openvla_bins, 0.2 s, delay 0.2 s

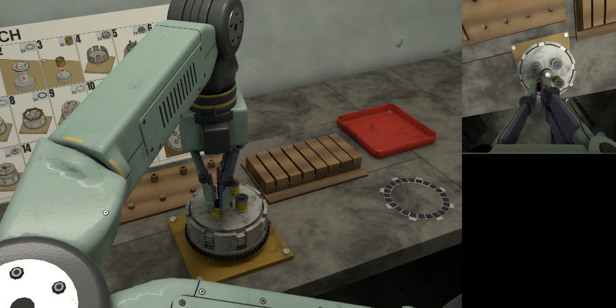R -21 57 661, 3 82 57, 99 -11 11, 6. Base. Camera 538, -3 -82 -57

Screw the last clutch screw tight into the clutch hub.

128 128 129 130 196 175 0 128 128 128
